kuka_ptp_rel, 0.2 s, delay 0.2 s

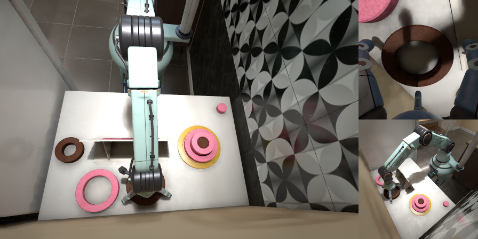R joints -3 51 67 -1 54 -120, 612 36 28, 0 0 -100, -55 84 0, 142, tips 0 -96 138, 83 48 138, -83 48 138. Torso joints 269. Base. Camera 663 33 792, -39 17 -91, 5 98 17

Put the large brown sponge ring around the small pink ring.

PTP_REL {A1 0.03, A2 0.18, A3 -0.01, A4 0.01, A5 -0.17, A6 -0.03}
